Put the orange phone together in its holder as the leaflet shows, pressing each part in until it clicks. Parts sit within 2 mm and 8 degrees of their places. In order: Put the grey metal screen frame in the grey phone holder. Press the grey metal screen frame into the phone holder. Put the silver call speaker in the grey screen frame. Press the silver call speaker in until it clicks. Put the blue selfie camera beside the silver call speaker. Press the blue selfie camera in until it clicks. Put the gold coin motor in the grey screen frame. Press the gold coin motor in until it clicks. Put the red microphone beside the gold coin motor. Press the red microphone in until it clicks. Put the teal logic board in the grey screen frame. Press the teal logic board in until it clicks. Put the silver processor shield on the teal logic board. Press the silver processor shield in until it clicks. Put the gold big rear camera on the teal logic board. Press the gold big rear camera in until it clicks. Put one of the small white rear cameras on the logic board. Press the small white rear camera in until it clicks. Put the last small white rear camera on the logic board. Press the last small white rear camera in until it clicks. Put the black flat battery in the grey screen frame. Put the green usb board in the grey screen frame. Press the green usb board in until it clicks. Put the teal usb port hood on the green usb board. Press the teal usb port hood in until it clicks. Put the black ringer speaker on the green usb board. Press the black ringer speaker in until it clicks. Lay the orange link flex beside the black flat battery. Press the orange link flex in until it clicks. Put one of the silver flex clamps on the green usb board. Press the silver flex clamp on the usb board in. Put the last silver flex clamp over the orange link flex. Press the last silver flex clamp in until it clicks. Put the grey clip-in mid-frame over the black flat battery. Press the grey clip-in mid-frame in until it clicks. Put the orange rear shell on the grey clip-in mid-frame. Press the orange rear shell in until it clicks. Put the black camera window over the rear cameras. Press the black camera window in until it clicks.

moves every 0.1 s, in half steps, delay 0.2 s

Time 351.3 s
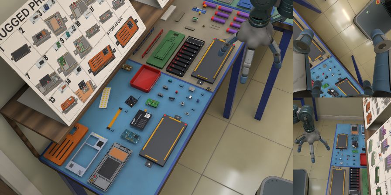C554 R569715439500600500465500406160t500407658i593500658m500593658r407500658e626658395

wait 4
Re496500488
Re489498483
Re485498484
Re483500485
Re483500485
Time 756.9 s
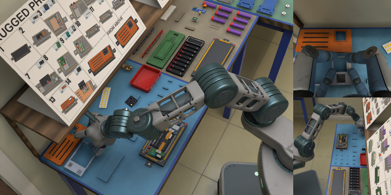C554 R432755395444577532582546534042t500472653i522500652m500533656r465500656e533683388

R500480500
hold
hold
hold
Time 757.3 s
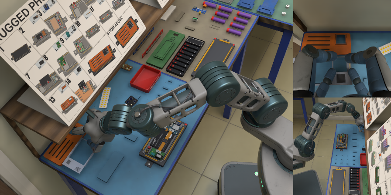C554 R432750395444577532582546534042t500472653i522500652m500533656r465500656e534682388

R524494505499500498500
R550490509e538482519
R578486515498502496500e559472527
R594488517498502494500e575464533
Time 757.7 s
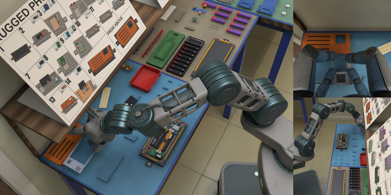C554 R434749395445577532583545534042t500472653i521500652m500533656r465500656e536681389

R601490518498502494500
R604494519498502494500
R604496519497502493500
R605498518497500493500
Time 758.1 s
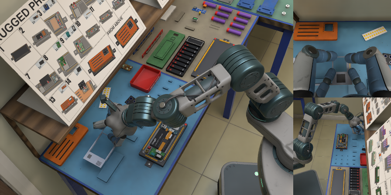C554 R453747399447578532584544533042t500472653i521500652m500533656r465500656e551673396

R604500519497500493500
R604502519495502493500
R604508519495502493500
R599512519497502493500
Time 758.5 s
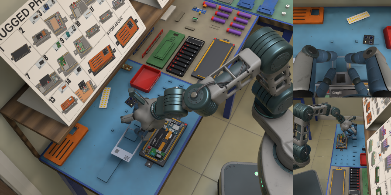C554 R476746403449581530585542532042t500472653i521500652m500533656r465500656e569667403

R578514515
R551516509e540500511
R526510504498500496500
hold
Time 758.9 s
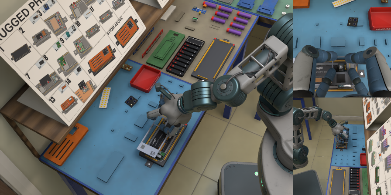C554 R496748406452583529587540530042t500472653i521500652m500533656r465500656e585663411

hold
R500502500
hold
hold
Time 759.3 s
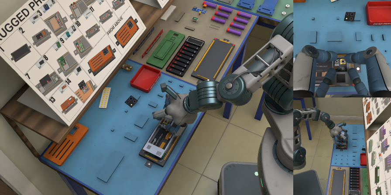C554 R500750407453584528587539530042t500472653i521500652m500533656r465500656e588664411

R500504500499500498500
R500508500498500496500
R499512498
R501510497
